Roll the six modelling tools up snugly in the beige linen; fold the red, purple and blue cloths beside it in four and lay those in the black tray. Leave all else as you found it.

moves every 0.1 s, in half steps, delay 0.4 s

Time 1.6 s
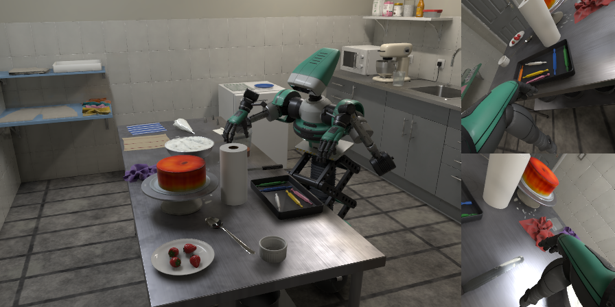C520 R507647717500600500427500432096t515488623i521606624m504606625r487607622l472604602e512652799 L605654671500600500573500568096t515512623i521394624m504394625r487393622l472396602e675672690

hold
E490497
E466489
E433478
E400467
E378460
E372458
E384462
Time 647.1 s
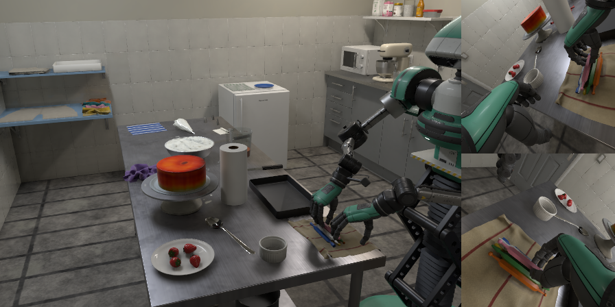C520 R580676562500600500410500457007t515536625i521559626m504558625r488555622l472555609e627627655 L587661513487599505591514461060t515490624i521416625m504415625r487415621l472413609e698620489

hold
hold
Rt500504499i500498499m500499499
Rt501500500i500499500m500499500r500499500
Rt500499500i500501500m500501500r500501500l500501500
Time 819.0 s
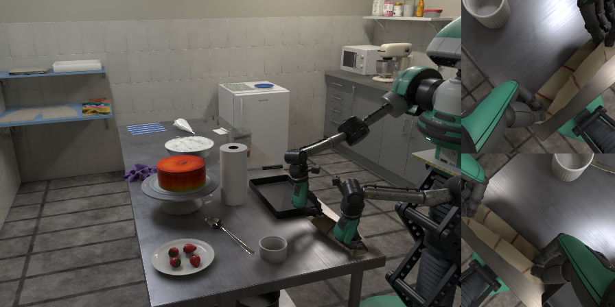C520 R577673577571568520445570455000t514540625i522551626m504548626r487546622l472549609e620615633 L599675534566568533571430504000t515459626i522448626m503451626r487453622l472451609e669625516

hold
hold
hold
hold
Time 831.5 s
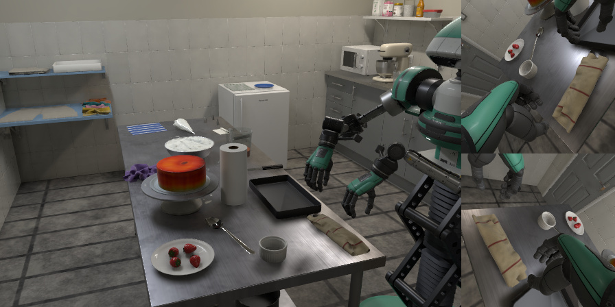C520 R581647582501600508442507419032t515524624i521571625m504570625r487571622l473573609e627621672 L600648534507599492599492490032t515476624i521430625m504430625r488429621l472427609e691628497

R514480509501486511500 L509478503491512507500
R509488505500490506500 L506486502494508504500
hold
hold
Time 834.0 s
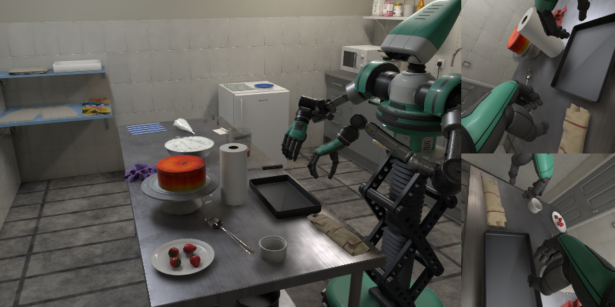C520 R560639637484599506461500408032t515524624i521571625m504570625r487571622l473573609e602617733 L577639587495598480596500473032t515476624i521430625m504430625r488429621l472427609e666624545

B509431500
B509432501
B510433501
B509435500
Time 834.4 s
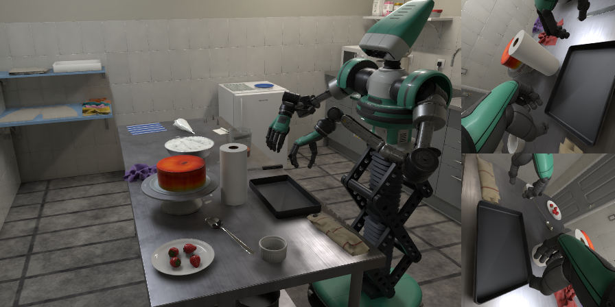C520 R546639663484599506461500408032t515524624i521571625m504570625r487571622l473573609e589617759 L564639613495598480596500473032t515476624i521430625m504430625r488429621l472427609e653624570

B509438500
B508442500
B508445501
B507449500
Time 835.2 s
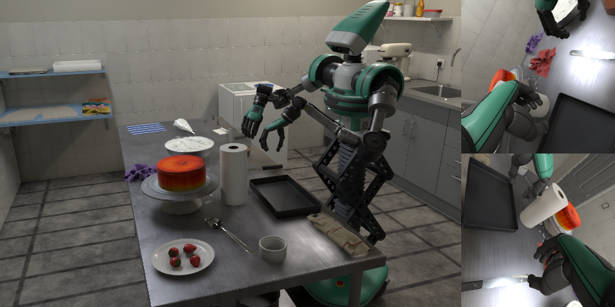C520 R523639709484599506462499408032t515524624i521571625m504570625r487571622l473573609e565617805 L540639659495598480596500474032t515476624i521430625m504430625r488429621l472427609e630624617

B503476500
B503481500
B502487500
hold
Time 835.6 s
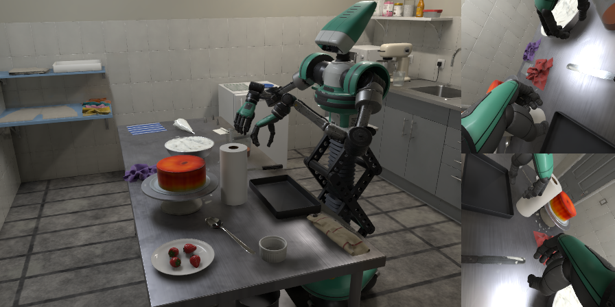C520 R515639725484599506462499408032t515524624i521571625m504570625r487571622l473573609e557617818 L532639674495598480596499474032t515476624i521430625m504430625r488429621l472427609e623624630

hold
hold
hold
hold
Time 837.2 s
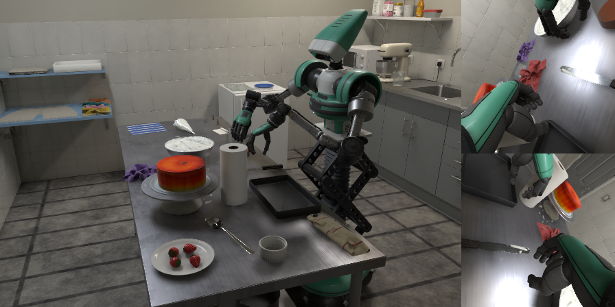C520 R513652728485599506462500408032t515524624i521571625m504570625r487571622l473573609e555632823 L530652677495598480596499474032t515476624i521430625m504430625r488429621l472427609e620639637

hold
hold
R495502496 L494502500
R487502493 L488502498
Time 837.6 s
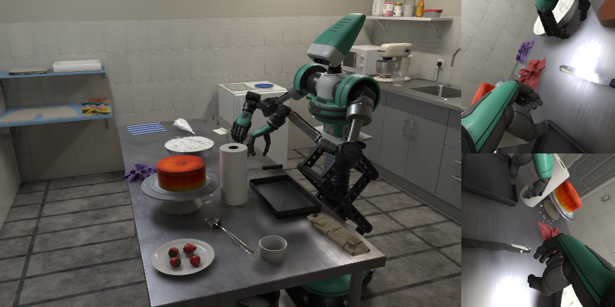C520 R513652728484599506462500408032t515524624i521571625m504570625r487571622l473573609e554634822 L530653677495598480596500474032t515476624i521430625m504430625r488429621l472427609e619641637

R477504488 L476502496
R466506482 L461506495
R452506475 L445508493
R440506466 L436510490499502502500
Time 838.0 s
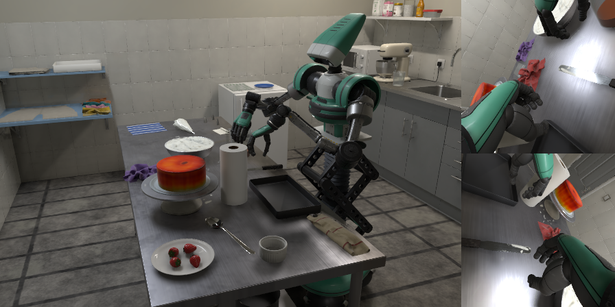C520 R512653727484599506462500408032t515524624i521571625m504570625r487571622l473573609e554634822 L529653677495598480596499474032t515476624i521430625m504430625r488429621l472427609e618641637

R435510462499500502500 L429512490
R435514462 L430514488
R434516466 L431516486
R435518469 L433520485
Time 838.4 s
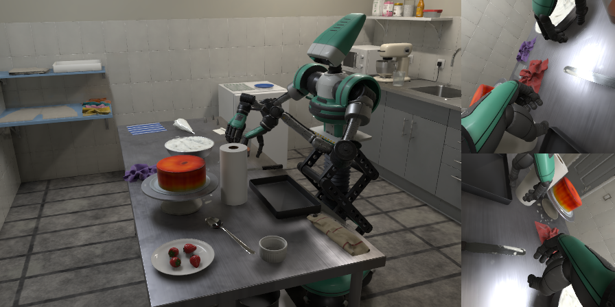C520 R503654722485599506462500408032t515524624i521571625m504570625r487571622l473573609e550634814 L519654676495598480596499473032t515476624i521430625m504430625r488429621l472427609e611640640

R435522473 L434524483
R435526475 L437528480
R433530479 L440530479
R435530479 L442530478
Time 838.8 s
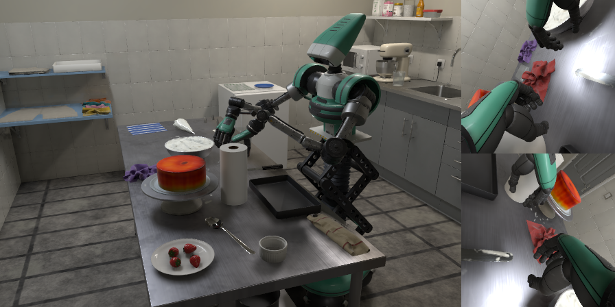C520 R489658715485599506462500408032t515524624i521571625m504570625r487571622l473573609e546633803 L504658673495598480596499473032t515476624i521430625m504430625r488429621l472427609e603638644

R441526481 L448526480
R449522482 L455522484
R462516487501502503500 L464514487
R476512489 L475510491
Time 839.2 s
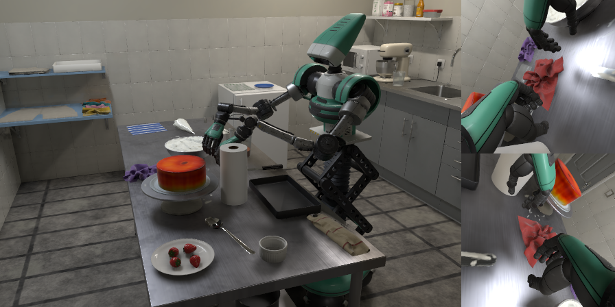C520 R473664709485599506462500408032t515524624i521571625m504570625r487571622l473573609e542630793 L490665668495598480596499473032t515476624i521430625m504430625r488429621l472427609e595636649

R487506493499500502500 L487504495
L496502499
hold
hold
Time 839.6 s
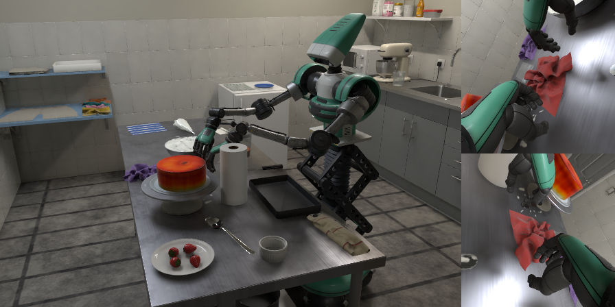C520 R466668707484599507461501408032t515524624i521571625m504570625r487571622l473573609e541627785 L483668666495598480596500473032t515476624i521430625m504430625r488429621l472427609e590633653

Rm500499500r500499500 L500500500l501501500
R498500499499498502500t500501500r500498500l500498500 L498502499t500497500i500501500m500501500r500501500
R497504497499494502500t500505500i500498500m500498500 L496504501t500493499i500504500m500502500
R498508493501488503500t500500501i500501500m500499500 L493506502500502500500t500498500i500501500m500501500l500501500
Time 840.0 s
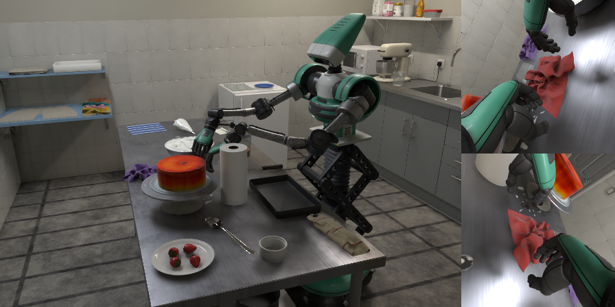C520 R466668707484598507461500408032t515524624i521571625m504570625r487571622l473573609e541627784 L483668666494598480596500473032t515476624i521430625m504430625r488429621l472427609e590633653

R497510490501484503500t500504500i500498500m500498500 L489510500t500502500
R496514488501478504500t500499500m500499500 L487516500500502500500
R494516487500474506500 L485520499502504501500
R494518487500472506500m500501500 L483520500
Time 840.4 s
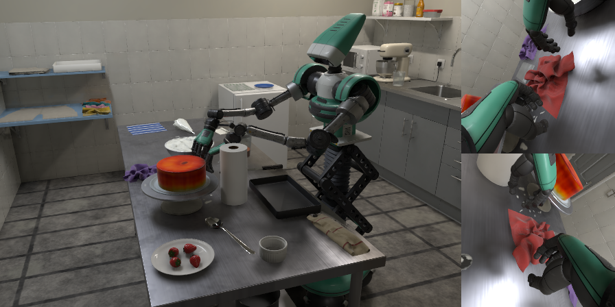C520 R465669706482598506467500406029t515526625i521570625m504569625r487569622l473571609e541627783 L482669666494598480596500472026t515472624i521432625m504431625r488430621l473428609e590632653

R494518487500474506500 L483520500502504501500
R495518485501476504500 L485520501
R496520486501478504500 L485520501500502500500
R498520489501482504500 L489520500500502500500
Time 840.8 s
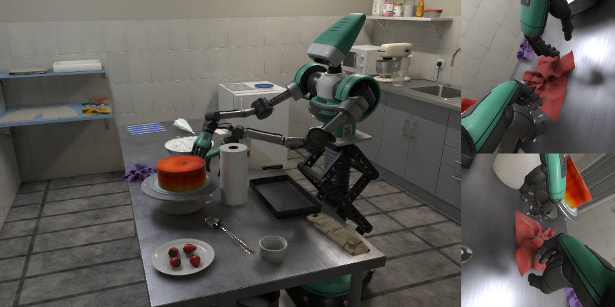C520 R464672703478598503483499402028t515525624i521568625m504568625r487569622l473571609e540625779 L479673666494598481596500470030t515475624i521431625m504431625r488430621l473428609e587631656

R496520492501486504500 L494520500
R499520497 L497520501
R501518498 L497520501
R500518500500500500500 L500520500
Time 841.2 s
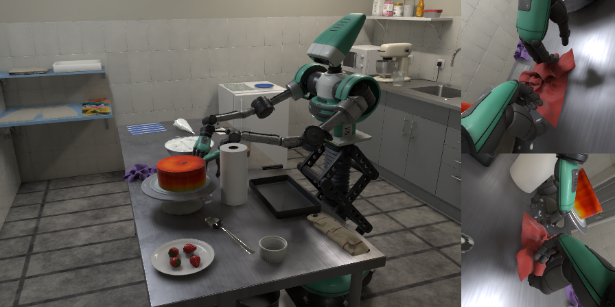C520 R463677700474597499500499400028t515525624i521568625m504569625r487569622l473571609e540622772 L476678666494598481595500468030t515476624i521431625m504431625r488430621l473428609e585630659

R500514500 L500516500
R500512500 L500510500
R500508500 L502506501
hold
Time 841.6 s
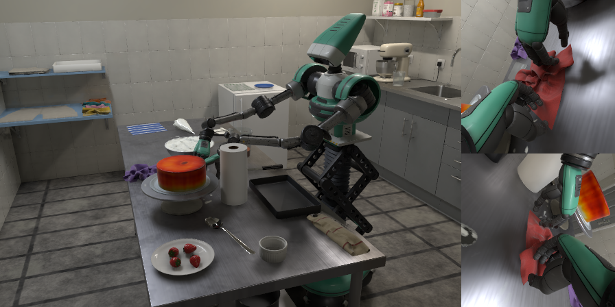C520 R463680700474596499502499400028t515525624i521568625m504569625r487569622l473571609e541621769 L475681666494598482595500468030t515476624i521431625m504431625r488430621l473428609e584630661

hold
L500500500
hold
hold
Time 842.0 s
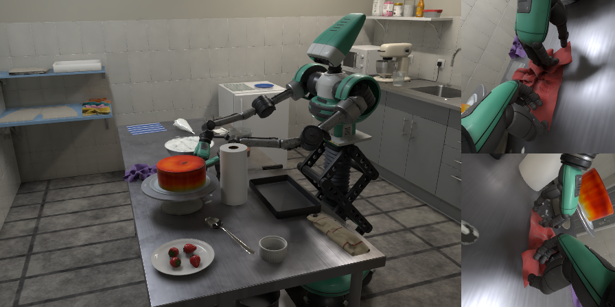C520 R462682700474596499502499400028t515525624i521568625m504569625r487569622l473571609e541620768 L475683666494598482595500468030t515476624i521431625m504431625r488430621l473428609e584630661

R500502500 L500502500
R500506500 L501504498i500499500
R498506499 L501506498
R498506499 L501508498
R498508499
R497508501
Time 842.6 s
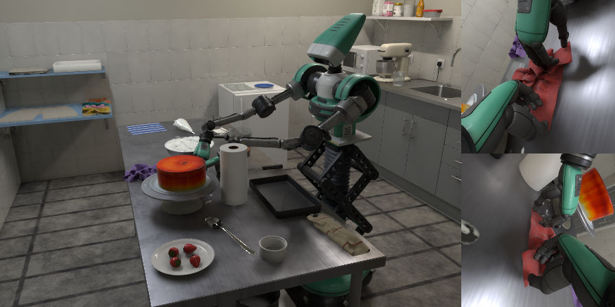C520 R462683700474596499502499400028t515525624i521568625m504569625r487569622l473571609e541620767 L475683666493598482595501468029t515476624i521431625m504431625r488430621l473428609e584630661

Ri500501501 Li500499501
Ri500502501 L501508498
L501510498i500498501
hold
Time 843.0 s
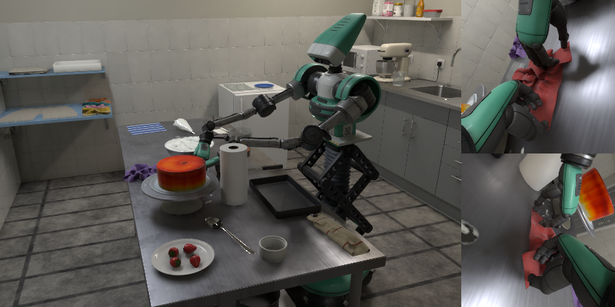C520 R462683699474596498502499400028t515525624i521567625m504569625r487569622l473571609e541618765 L475683666493598482595501468030t515476624i521431625m504431625r488430621l473428609e584630661

hold
R499508502498500499500i501503501 L501510498500500500500
R499508502496498499500 L501510496501502503500
R499510504494498498500 L501508496501502503500i500497501
hold
R499508502 L499510497
Lt500501501i501497500
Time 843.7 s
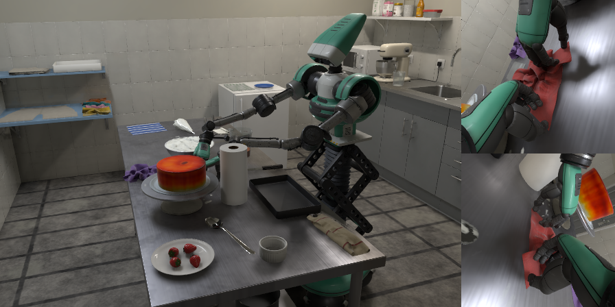C520 R462683699474596497502497400028t515525624i521567625m504569625r487569622l473571609e541619766 L475683666491598482595502468029t515476624i521432625m504431625r488430621l473428609e585631661

hold
Lt500501501
Ri500501500 Li500499500
Li500502500
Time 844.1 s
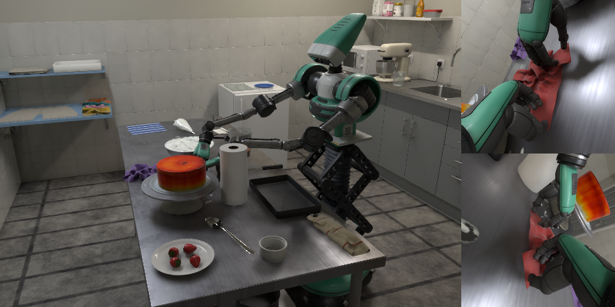C520 R462683700474596494503495400028t515525624i521569626m504569625r487569622l473571609e541619766 L475683666490598483594504467029t515475624i521431626m504431625r488430621l473428609e585631660

hold
Rt501504500i500494500m500495500r500494500l500495500 Lt500495500i500506500m500505500r500504500l500505500
R497510501 L499508496i500506500
Rt500505500i500493500m500495500r500494500l500495500 Lt500494500i500507500m500505500r500504500l500505500
Rt500504500i500493500m500495500r500494500l500495500 Lt500494500i500507500m500505500r500504500l500505500
R499508502t500504500i500493500m500495500r500494500l500494500 L501510498t500495500i500507500m500505500r500504500l500505500
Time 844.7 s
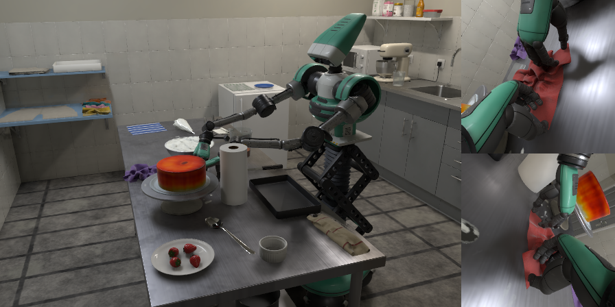C520 R462683700474596494503495400028t515526624i521569626m504569625r487569622l473571609e541619766 L475683666491598483594503467030t515475625i521430626m504431625r488430621l473428609e585631660

Rt500504500i500493499m500495500r500494500l500494500 Lt500495500i500508499m500505500r500504500l500505500
R501510503t500504500i500493499m500495500r500494500l500494500 Lt500494500i500509499m500505500r500504500l500505500
R501510503t500504500i500494500m500495500r500494500l500494500 Lt500494500i500508499m500505500r500504500l500505500
Rt500505500i500495500m500495500r500494500l500494500 L501510496t500494500i500506500m500505500r500504500l500505500
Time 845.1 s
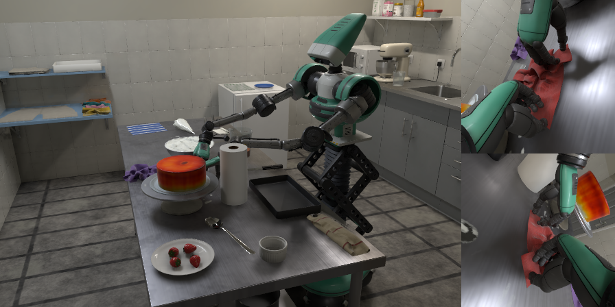C520 R462683699474596494503494400016t515530624i521561626m504562625r487560622l472564610e541619766 L475683666490598483594504467017t515469625i521437626m504438625r488435621l472435609e585631660

Rt500505500i500495500m500494500r500494499l500494500 Lt500494500i500506500m500505500r500504500l500505500
Rt500505500i500494499m500494500r500495499l500494500 Lt500493500i500507499m500505500r500504500l500505500
Rt500505500m500494500 Lt500493499i500507498m500506499r500504500l500505500
Rt500506500 Lt500496499i499503499m500506500r500504500l500505500
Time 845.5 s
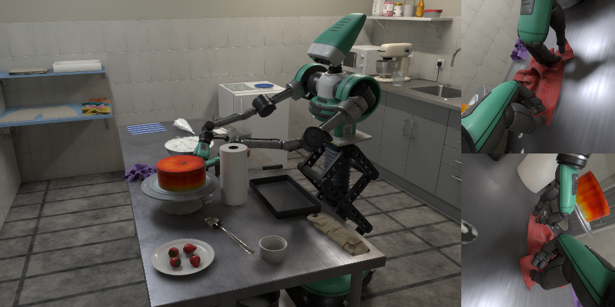C520 R462683699474596494503494400004t515535624i521553626m504555626r487553622l472556610e541619766 L475683666490598483594504467003t515463625i521445626m504444625r488441621l472442609e585631660

Rt501507499 Lt501492497i499506498m500503498r500508500
Rt501507499 Lt501487496i499508497m501503498l501502500
Rt501505498m500498499 Lt502483494i499510496m501504497
Rt501509497i499495498m501496498
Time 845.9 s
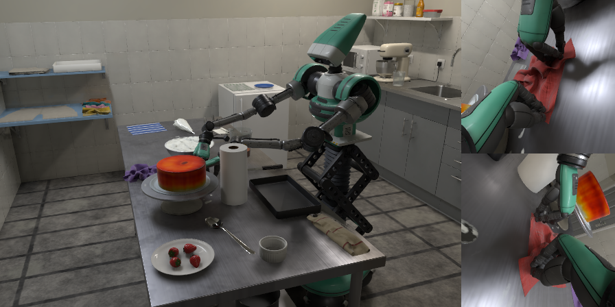C520 R462683699474596494503495400000t514539625i521548625m504548626r487547621l472550610e541619766 L475683666490598483594504467000t515460626i522448626m504448626r488445621l472448609e585631660

Rt502514495i499493497m501495497
Lt501483495
Lm500504498
hold
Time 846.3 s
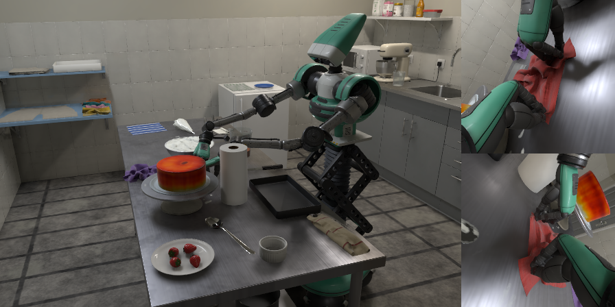C520 R462683699474596494503495400000t514540625i521549625m504548626r487547621l472549610e541619766 L475683666490598483594504467000t515461626i522450626m504449626r488453621l473451609e585631660

hold
hold
hold
hold
R499504502
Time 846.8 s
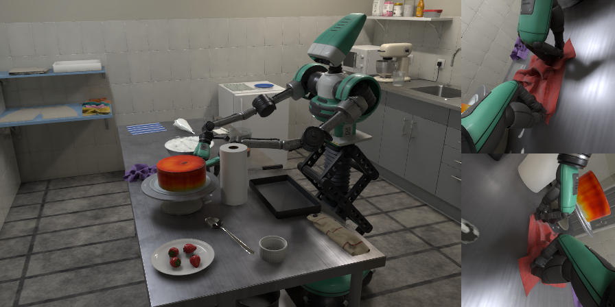C520 R462683699474596494503495400000t514541625i521547625m504547625r487547621l472549610e541619766 L475683666490598483594504467000t514461626i522450625m504449626r488453621l473451609e585631660

R499502502
R497498501
R498496499
R498494499t502512496
R498494499t503513496
R498496499t503514495
hold
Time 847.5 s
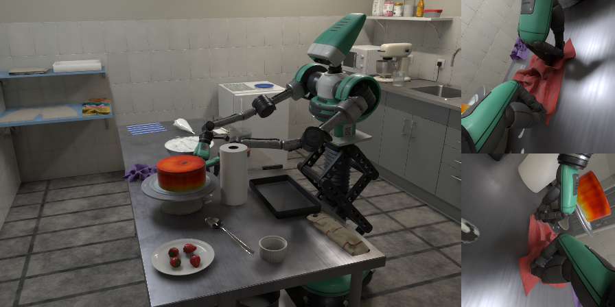C520 R462683700474596495503495400000t513541625i521547624m504547625r487547621l472549610e541620767 L475683666490598483594503467000t514461626i522450625m504449626r488453621l473451609e585631660

hold
hold
hold
hold
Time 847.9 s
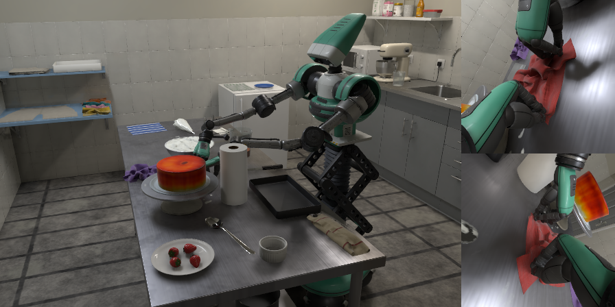C520 R462682700474596495503495400000t514540625i521547624m504547625r487547621l472549610e541620767 L475683666490598483594503467000t514461626i522450625m504449626r488453621l473451609e585631660

R499502497
hold
hold
hold
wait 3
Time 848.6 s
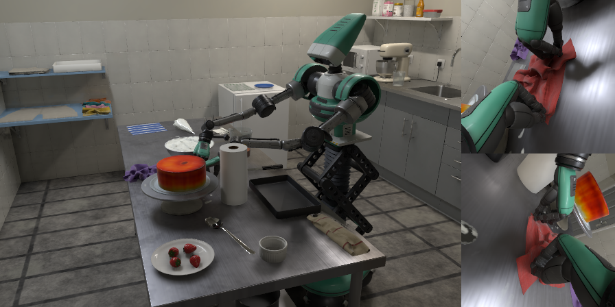C520 R462682699474596495503495400000t514541625i521547624m504547625r487547621l472549610e541619767 L475683666490598483594503467000t514461626i522450625m504449626r488453621l473451609e585631660

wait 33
R500500500t502513496m500497499r500501501
R499498502t502504498i500505502m500505500r500507501l499505500
R499496504t502492499i501514501m500515500r500516501l499516501
R497494503500502500500t501484500i501518501m499519500r500517500l499519501
R495494507499506502500t501485500i500515500m500514500r501511500l501513500
R496496511499508502500i500510500m500509500r500508499l501505499
R495500513499510502500t500497500l501504499
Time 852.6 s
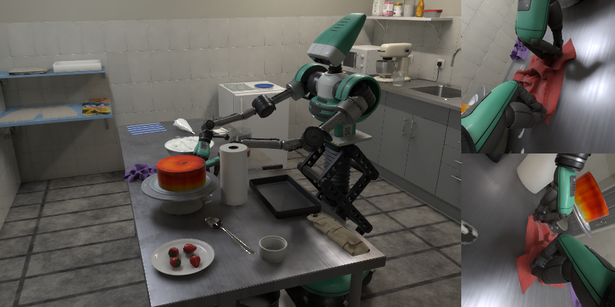C520 R462681700474596495503495400000t514541624i521550626m504549625r487551622l472552610e541620768 L475683666490598483594503467000t514461626i522450625m504449626r488453621l473451609e585631660

R495504513499510502500m500502500r500503500
R497508509499508502500
R498510506
R499508502500502500500
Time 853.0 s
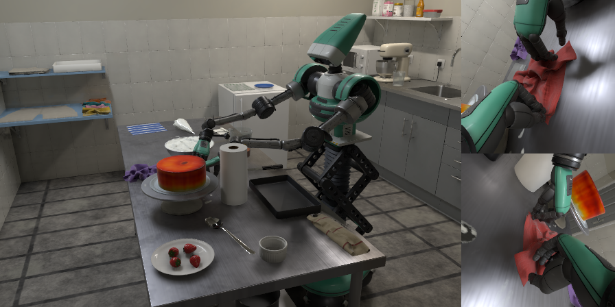C520 R462680702473596495499495400026t515526624i521567626m504567625r487567621l472568610e541624773 L475683666490598483594503467000t514461626i522450625m504449626r488453621l473451609e585631660

R500508500
R498506499
R499506497
hold
